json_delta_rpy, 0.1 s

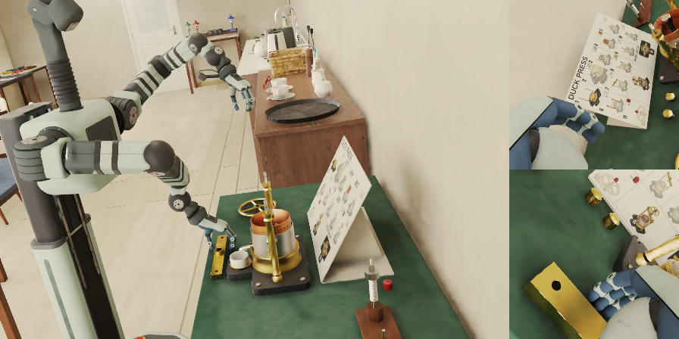R 393 79 15, 0 0 -100, 98 21 0, 50, tips 12 8 104, 17 70 105, 3 70 105, -10 71 102. L 448 371 382, 0 0 -100, -91 42 0, 39, tips 12 -14 104, 20 -65 106, 5 -65 105, -9 -34 56. Base. Camera 927 -1211 759, -27 90 -34, 96 23 -15

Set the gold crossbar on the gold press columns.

{"right": {"position": {"x": 2.2, "y": -8.9, "z": -0.6}}}
